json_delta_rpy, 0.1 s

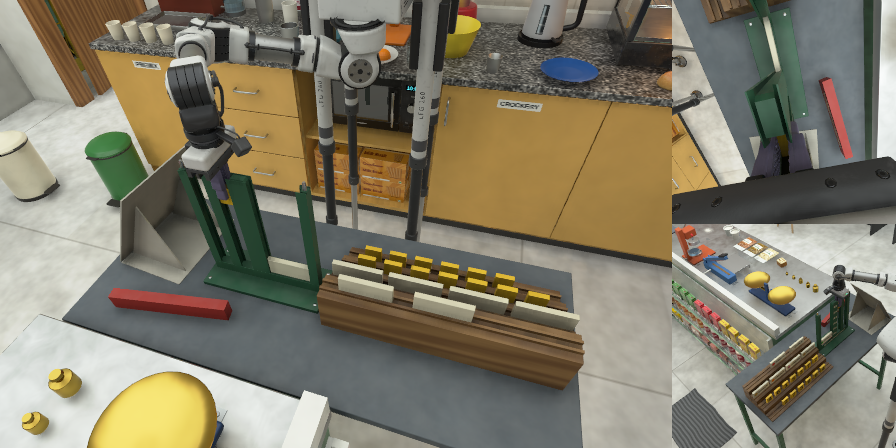R 708 -141 275, 0 0 -100, 100 0 0, 11. Base. Camera 1222 302 803, -65 -27 -71, -32 95 -6

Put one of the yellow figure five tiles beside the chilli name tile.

{"arm": {"position": {"x": 0.0, "y": 0.4, "z": -0.1}, "grip": 0.23}}
